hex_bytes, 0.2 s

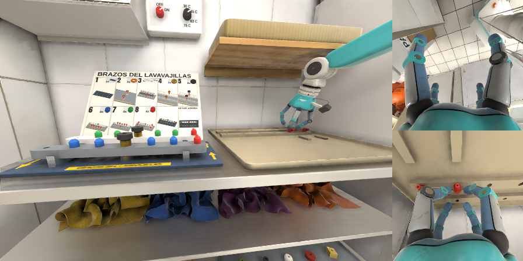R 402 85 547, -9 94 34, -77 -28 57, 36, tips 0 -25 123, 24 0 123, 0 25 123, -25 0 123. L -404 9 -105, 0 100 0, 83 0 56, 126, tips 0 73 123, 73 0 123, 0 -73 123, -73 0 123. Base. Head -34 12. Camera 135, 0 20 98, 100 0 0

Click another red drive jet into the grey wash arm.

8147E784F9089067F8B71800800800800800800800800800800800800800800800800800800000800800800800800800800800800800800800800800800800800
